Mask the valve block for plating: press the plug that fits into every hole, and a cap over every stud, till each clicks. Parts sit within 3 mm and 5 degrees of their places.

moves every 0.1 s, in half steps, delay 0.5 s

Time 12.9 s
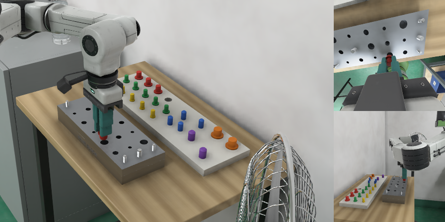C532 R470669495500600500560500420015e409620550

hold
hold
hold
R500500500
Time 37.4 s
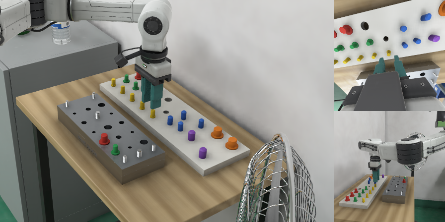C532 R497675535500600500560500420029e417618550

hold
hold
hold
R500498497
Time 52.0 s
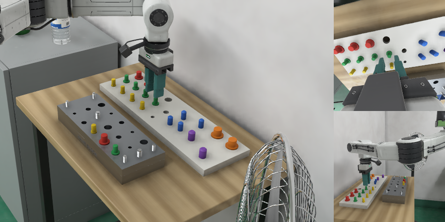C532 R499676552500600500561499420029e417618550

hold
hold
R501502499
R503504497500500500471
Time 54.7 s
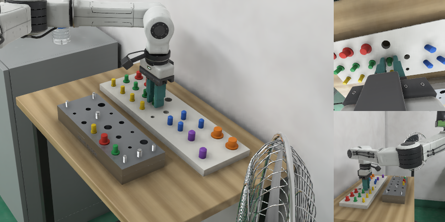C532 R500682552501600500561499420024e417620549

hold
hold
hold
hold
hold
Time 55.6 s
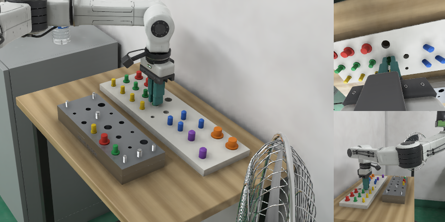C532 R500681552501600500560500420011e417620550

R499486499
R499470499
R497458497
R493446493e495466507
R485438486
R465444470
R445460453
R433478442e443494499
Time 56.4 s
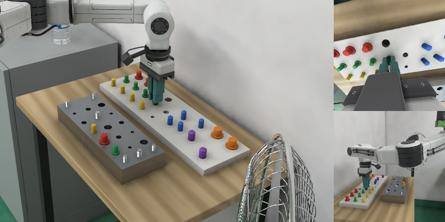C532 R500677551501600500560499420011e417617550

R427492439e441500496
R423502437e435506493
R422504436499500501500
R423500437
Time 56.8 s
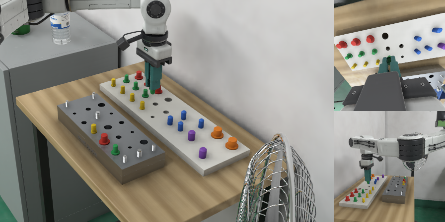C532 R494666547501600500560500420011e410612551

R426500440
R431500443
R438502448e455502486
R447508456
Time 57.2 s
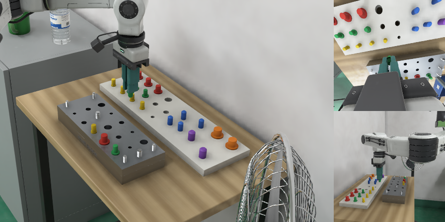C532 R479664534501600500561500420011e396613550

R458514465
R472520474
R484522485
R493520493
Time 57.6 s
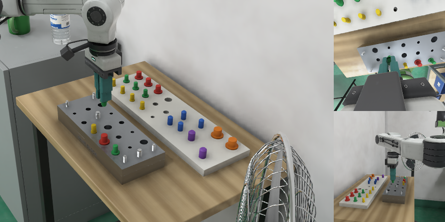C532 R464664522501600500560500420011e385615547

R499514499
R500506500
hold
hold
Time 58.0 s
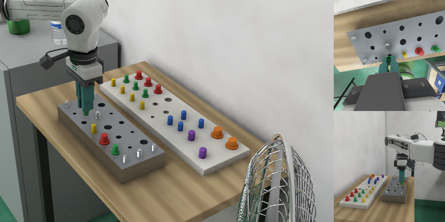C532 R456667515501600500560500420011e379618545

R500502500
R500504503
R500504503
R501504501
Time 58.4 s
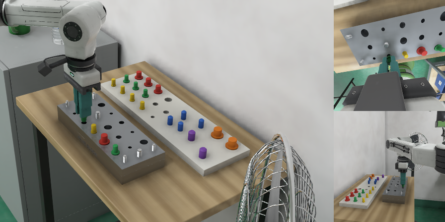C532 R455670515500600500560500420011e379619544

hold
hold
hold
R500500500
R501502501
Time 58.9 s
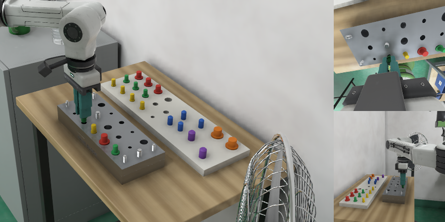C532 R455671515500600500560500420011e379619544

R501506501
R500508500
R500512500
R500516500
R501516501
R501514501
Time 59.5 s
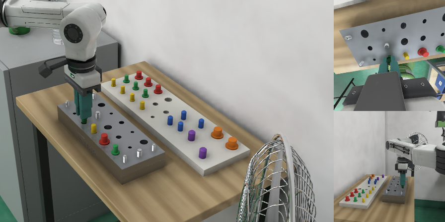C532 R456671515500600500560500420011e379620544

R500514503
R500512503
R501512504
R501514504
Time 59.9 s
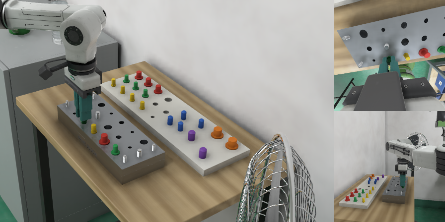C532 R455673515500600499560499420011e379621544

R503516503
hold
hold
R500512503
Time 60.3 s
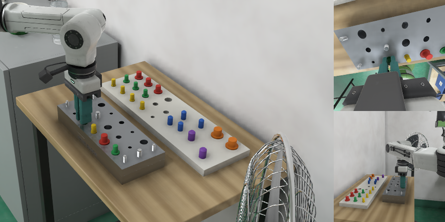C532 R455675515500600499560499420011e378622543

hold
hold
R500508503
R500506503
R500504503
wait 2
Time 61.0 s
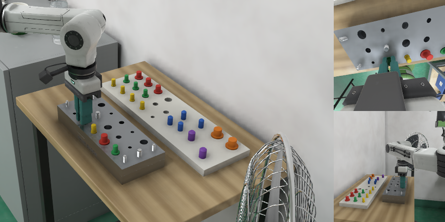C532 R456675515500600499560499420011e378622543

R500502503
R500500503
hold
hold
hold
R500498503
R500496503
hold
hold
hold
R500496503501500501518
hold
R500496503501500499500
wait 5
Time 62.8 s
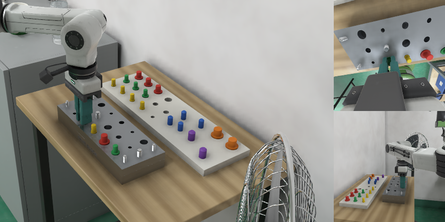C532 R456675515500600500560500420011e378622543

hold
hold
R500492500
R501484501
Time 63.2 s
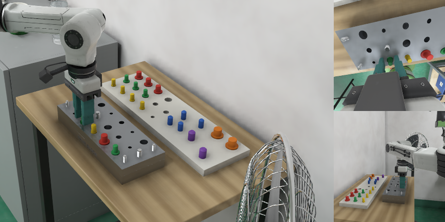C532 R456675516501600500560500420029e378622543

R505474506
R512468513e511474509
R521470530
R531478544
R545488559
R553496568
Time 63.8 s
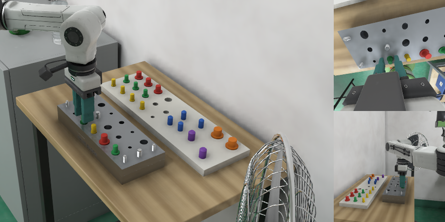C532 R456672516501600500560500420029e379620544

R555498574
R552498577e542486514
R550500581e540484512
R550506581e543492510
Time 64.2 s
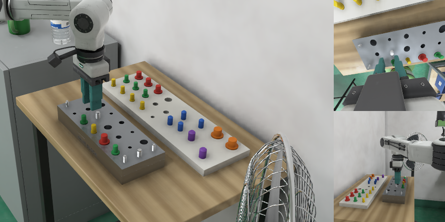C532 R463667525500600500560500420029e384616546

R545520572e541502507
R538536557
R526544536
R514548519
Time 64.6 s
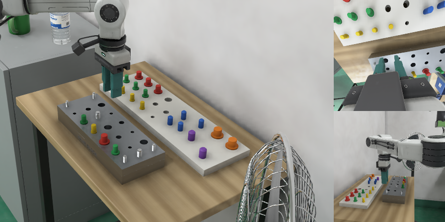C532 R474667541500600500560500420029e392614549

R507542507
R503532503
R501522501
R501514501
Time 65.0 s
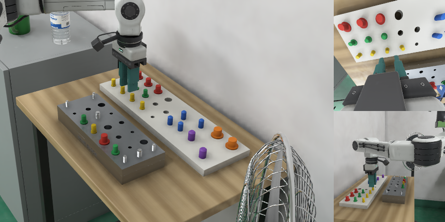C532 R482673553500600500560499420029e400616550

hold
hold
R499500499
hold
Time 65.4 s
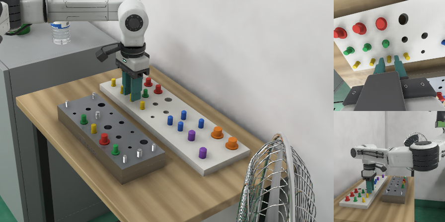C532 R483681555500600500560500420029e401620549

hold
hold
R500498500
R499498501500500500471
hold
